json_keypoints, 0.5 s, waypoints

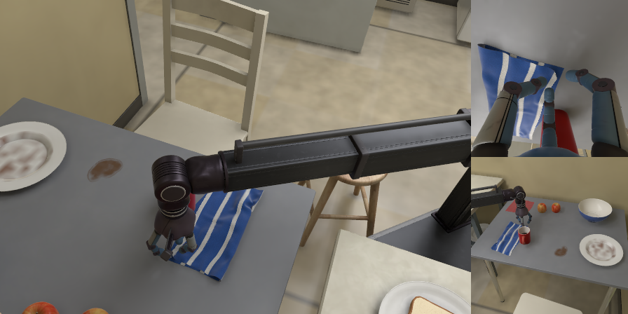R 972 -185 40, 0 -1 -100, 51 -86 1, 28, tips 0 -14 146, 33 19 146, -12 7 147. Camera 1090 312 897, -31 -60 -73, -91 41 5
{"arm": {"points": [971.9, -184.0, 159.7, 959.9, -164.3, 39.6, 984.3, -205.0, 39.9], "thumb": [0.0, -13.5, 146.4], "index": [32.8, 19.1, 146.5], "middle": [-12.2, 6.5, 147.1]}}

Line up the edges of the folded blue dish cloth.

{"arm": {"points": [971.8, -183.9, 139.0, 959.8, -164.2, 18.8, 984.3, -205.1, 19.1], "thumb": [0.0, -13.3, 146.3], "index": [32.5, 18.8, 147.2], "middle": [-12.1, 6.3, 147.1]}}
